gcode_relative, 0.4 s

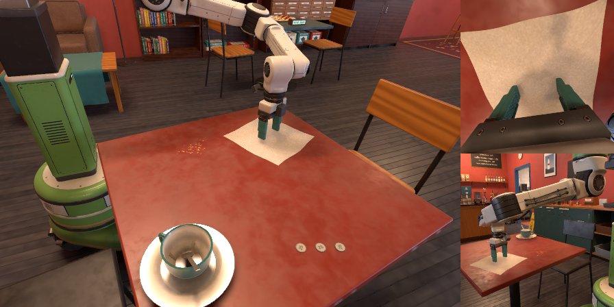R 627 -378 766, 0 0 -100, 90 44 0, 74. Camera 197 -1071 1249, 31 75 -59, 93 -36 3

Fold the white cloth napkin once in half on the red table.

G91 G1 X1.3 Y0.0 Z-4.6
